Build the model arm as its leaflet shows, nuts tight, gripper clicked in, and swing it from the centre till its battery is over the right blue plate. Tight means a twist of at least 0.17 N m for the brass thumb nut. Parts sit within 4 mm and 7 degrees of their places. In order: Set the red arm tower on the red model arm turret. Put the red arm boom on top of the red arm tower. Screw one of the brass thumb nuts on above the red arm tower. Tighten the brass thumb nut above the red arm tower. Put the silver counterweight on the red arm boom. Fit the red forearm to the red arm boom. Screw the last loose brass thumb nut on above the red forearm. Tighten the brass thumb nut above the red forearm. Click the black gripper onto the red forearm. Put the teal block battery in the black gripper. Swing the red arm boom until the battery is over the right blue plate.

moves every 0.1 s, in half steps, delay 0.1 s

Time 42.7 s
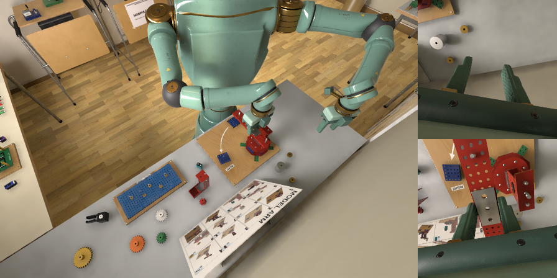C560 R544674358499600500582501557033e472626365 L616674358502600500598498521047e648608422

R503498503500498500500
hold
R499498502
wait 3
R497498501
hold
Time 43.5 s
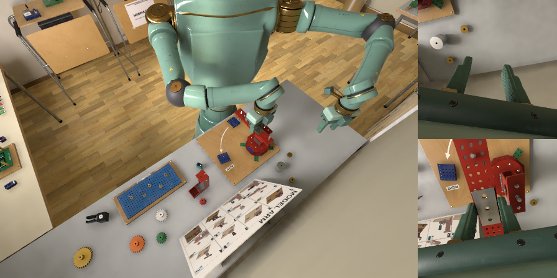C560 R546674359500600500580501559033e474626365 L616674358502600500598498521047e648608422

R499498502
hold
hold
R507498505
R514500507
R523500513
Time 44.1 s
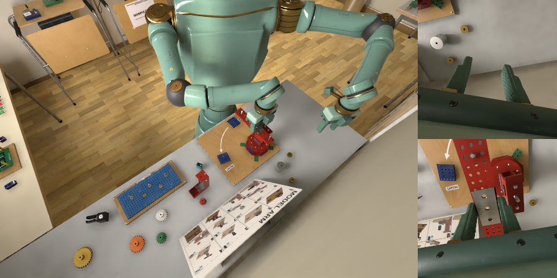C560 R547674360500600500580500559033e475626365 L616674358502600500598498521047e648608422

R532500516
R536500519
R534502519
R526504516e527510512
R519506511
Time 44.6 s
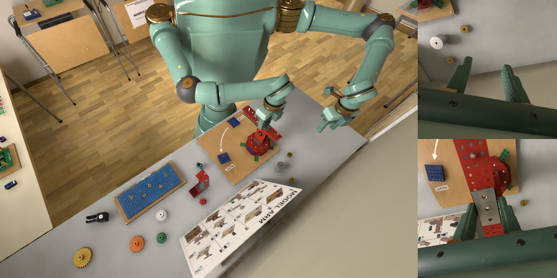C560 R556675364499600500580501559033e483625368 L616674358502600500598498521047e648608422

R511506506
R505506504
hold
hold
R498498499
hold
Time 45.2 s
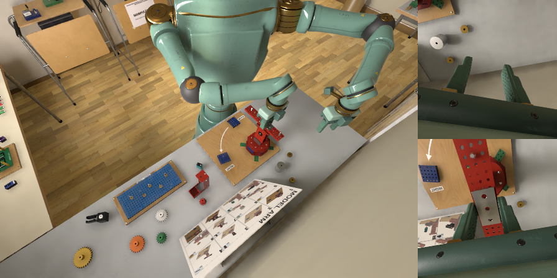C560 R558676365500600500580501559033e486628370 L616674358502600500598498521047e648608422

hold
hold
R499500502
R499504502
R499508502
R499510502
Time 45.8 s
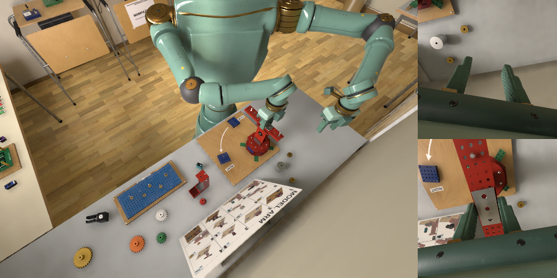C560 R558677365500600500580501559033e486628370 L616674358502600500598498521047e648608422

R497510501
R497506501
R500502500
hold
hold
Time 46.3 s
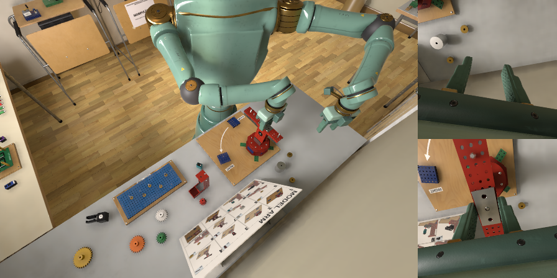C560 R557679365500600500580501559033e485629370 L616674358502600500598498521047e648608422

hold
R499506502
R499512504
R499514502
R500510500
R499504502
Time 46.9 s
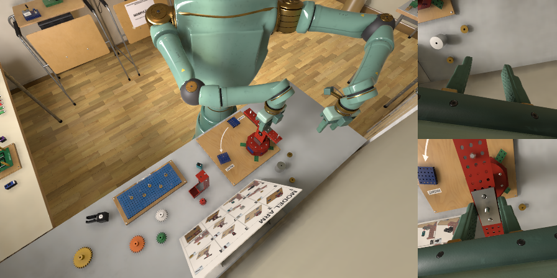C560 R558682365499600500581501559033e485631370 L616674358502600500598498521047e648608422

R499500502498500499520
hold
hold
hold
hold
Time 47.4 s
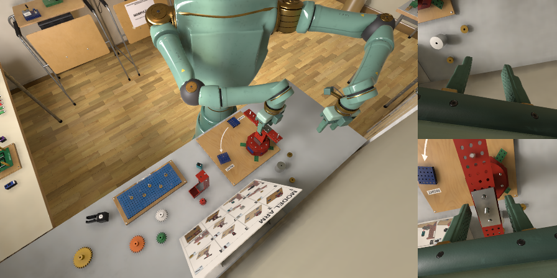C560 R558682365500600499581501559053e485631370 L616674358502600500598498521047e648608422

hold
R500480500
R498462499
R489456500
R477460500 L497502501500500500503
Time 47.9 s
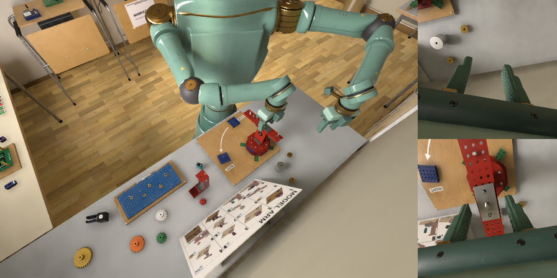C560 R557677365500600499581501559053e485628370 L616674358502600500598498521047e648608422

R444470495 L490518498500496500500
R414482486502500501500e417496472 L482538496500492500496
R391492477e396506475 L469566493500488500500
R382498472 L458590493500482500500
R380504467 L451604493500480500500
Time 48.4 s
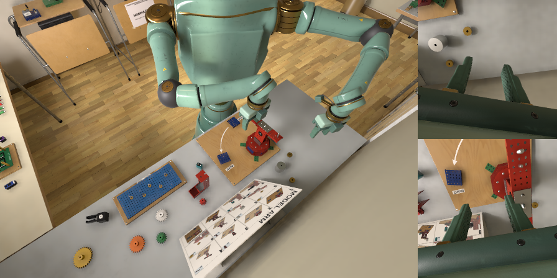C560 R534671361501600499581500559053e462625363 L610688357502600501595498531046e645612416

R380506467e385510501 L450606492500480500500
R378506468e385512511 L456598492499480502500
R378504468e388510521 L462584493497482501500
R377502470e390506528 L472560496497488501500
R373502469e391504537 L482540498498492499500
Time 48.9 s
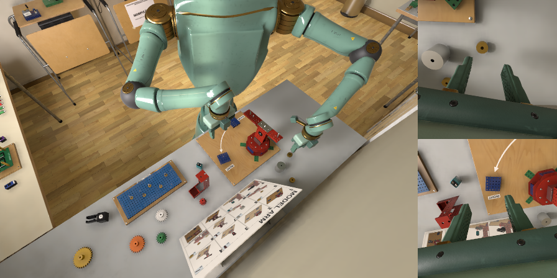C560 R505672353501600499580500559053e437627365 L600711355501600501589498545046e639621406

R374502471e399504544 L492518499
R375502474e405504550
R377502474
R380500473
R391502473
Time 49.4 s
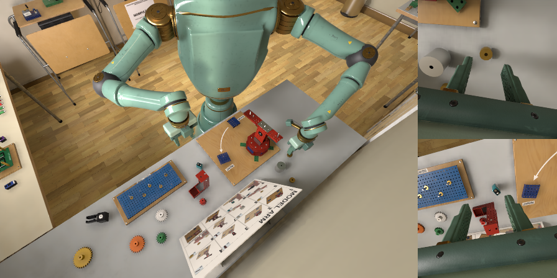C560 R471672345500600499580500559053e410628377 L598715355502600501588498547046e637624404

R405504474
R430504481
R455502490
R478502496
R494500498500500500500
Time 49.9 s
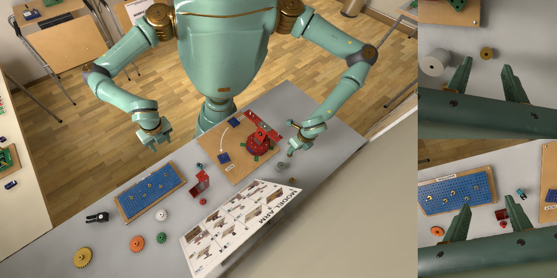C560 R452673340500600500580500559053e398628387 L598715355502600501588498547046e637624404

hold
hold
L499506502
L497516501
L497530501
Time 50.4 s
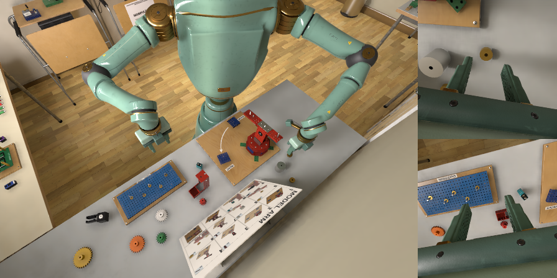C560 R451673339500600500580500559053e398628387 L598716355502600501588498547046e637624403

L497540501
L497542501
L497536501
L499524502
L499514502
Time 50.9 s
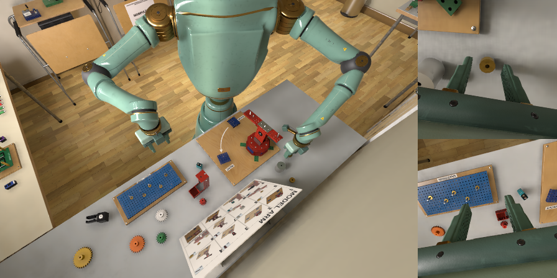C560 R451673339500600500580500559053e398628387 L597726355502600501588498547046e634629402

hold
hold
L499498502502500501460
L500498500502500501460
L500500500500500500469
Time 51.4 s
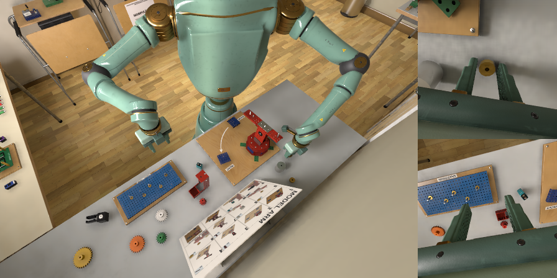C560 R451673339500600500580500559053e398628387 L597727355501600502588498547023e634630401

hold
hold
hold
L502488501
L502474501
R499498502 L500456500
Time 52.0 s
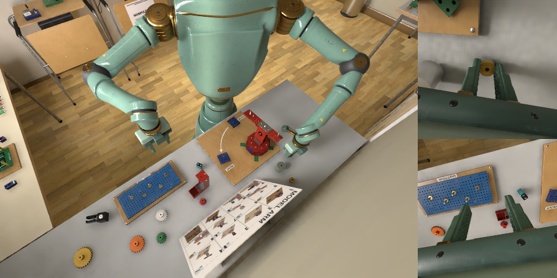C560 R451673339500600500580500559053e398628387 L597726355501600501588498547022e634630401

L499446502
L499454502
L499468502
L500482500
hold
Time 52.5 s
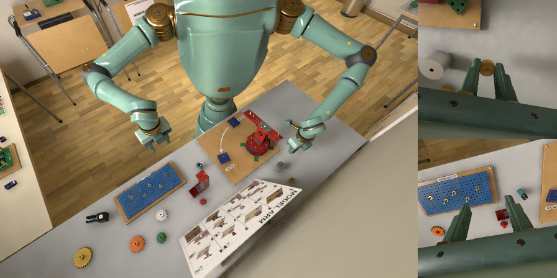C560 R451673339500600500580500559053e397627387 L597715355501600501588498547022e637624404

hold
L493484506
L487464512
L478440520e512468509
L466424528e511458506
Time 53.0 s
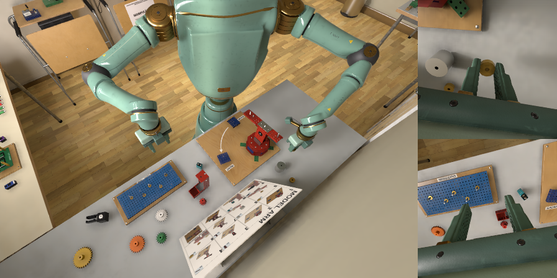C560 R451673339500600500580500559053e397628387 L595709357501600501588498547022e639620405

L455412530502492501500
L447404528502482501500
L442404524502478501500
L435408521502476501500
L425418517502472501500
